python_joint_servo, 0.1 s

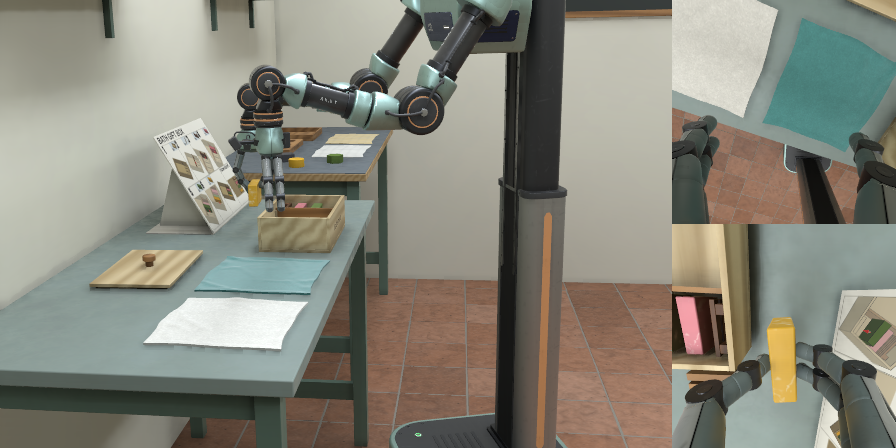R joints 26 9 67 9 -93 8, 556 -314 128, 0 0 -100, 98 -20 0, 20, tips 0 -20 145, 12 17 147, -12 17 146. L joints 27 0 81 0 -108 90, 553 239 203, 0 0 -100, 0 -100 0, 126, tips 0 75 145, 12 -74 147, -12 -74 147. Torso joints 915. Base. Camera 689 1936 563, -15 -96 -24, -99 16 -2
right.servo_j([0.457, 0.164, 1.171, 0.149, -1.628, 0.141])
right.gripper.move(0.020)
right.move_thumb(0.000, -0.020, 0.145)
right.move_index(0.012, 0.017, 0.147)
right.move_middle(-0.012, 0.017, 0.146)
left.servo_j([0.465, 0.005, 1.417, 0.003, -1.881, 1.570])
left.gripper.move(0.126)
left.move_thumb(0.000, 0.075, 0.145)
left.move_index(0.012, -0.074, 0.147)
left.move_middle(-0.012, -0.074, 0.147)
torso.move(0.915)
base.move(0.000, 0.000, 0.000)

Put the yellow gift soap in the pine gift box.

right.servo_j([0.444, 0.165, 1.268, 0.150, -1.715, 0.179])
right.gripper.move(0.005)
right.move_thumb(0.000, -0.006, 0.140)
right.move_index(0.012, 0.007, 0.143)
right.move_middle(-0.012, 0.008, 0.143)
left.servo_j([0.464, 0.005, 1.418, 0.003, -1.881, 1.570])
